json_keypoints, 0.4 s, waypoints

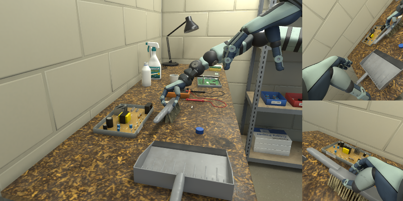R 706 -101 66, 1 54 -84, 100 -1 1, 27, tips 15 20 104, 16 58 105, 2 61 105, -11 60 102. L 470 261 312, 1 0 -100, -100 0 -1, 81, tips 13 10 103, 18 -89 104, 3 -89 105, -11 -90 102. Camera 555 720 394, 26 -90 -35, -96 -27 -2
{"right": {"points": [704.6, -166.2, 166.5, 682.7, -100.6, 65.7, 729.6, -101.0, 66.1], "thumb": [15.2, 19.9, 103.8], "index": [16.4, 57.9, 104.6], "middle": [2.0, 61.0, 105.5], "ring": [-11.2, 59.6, 102.5]}, "left": {"points": [468.6, 260.8, 432.0, 419.4, 260.5, 311.5, 520.0, 260.5, 312.4], "thumb": [12.6, 10.3, 103.3], "index": [17.7, -89.0, 104.3], "middle": [3.3, -89.5, 105.3], "ring": [-10.6, -90.1, 102.1]}}

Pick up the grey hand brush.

{"right": {"points": [647.7, -167.2, 191.4, 636.7, -101.9, 90.5, 662.3, -102.1, 90.8], "thumb": [16.2, 56.4, 86.9], "index": [16.7, 35.7, 96.0], "middle": [3.4, 46.6, 100.2], "ring": [-10.4, 53.1, 100.6]}, "left": {"points": [469.6, 260.5, 431.9, 419.3, 260.5, 311.9, 519.9, 260.4, 311.9]}}
